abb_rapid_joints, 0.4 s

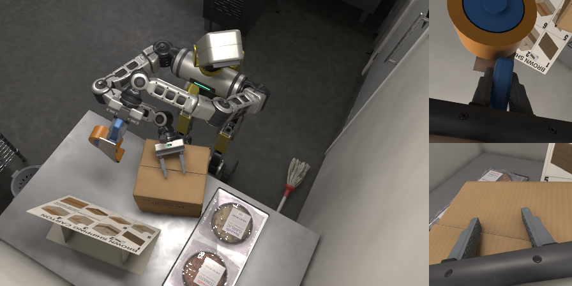R joints 88 26 -81 117 -141 59 61, 479 77 224, 67 60 -44, 67 -74 0, 60. L joints 124 -11 -76 54 -113 90 -99, 536 -114 440, 78 -5 -62, -15 95 -28, 22. Torso joints 408. Base. Camera 916 363 1562, -42 -14 -90, -45 89 7
T_ROB_R: MoveAbsJ [87.7,25.7,-80.8,116.9,-140.8,58.6,61.1], vmax, fine, tool0;
T_ROB_R: g_MoveTo 60.0;
T_ROB_L: MoveAbsJ [124.0,-11.4,-76.0,53.7,-112.9,90.5,-99.5], vmax, fine, tool0;
T_ROB_L: g_MoveTo 21.9;
Set_torso [408.2];
Set_base [0.0,0.0,0.0];

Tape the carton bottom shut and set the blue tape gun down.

T_ROB_R: MoveAbsJ [87.6,25.2,-81.1,113.3,-138.9,56.5,58.3], vmax, fine, tool0;
T_ROB_L: MoveAbsJ [123.6,-12.6,-76.4,49.3,-113.2,88.3,-102.0], vmax, fine, tool0;
T_ROB_L: g_MoveTo 11.8;
Set_base [-15.5,0.0,0.0];
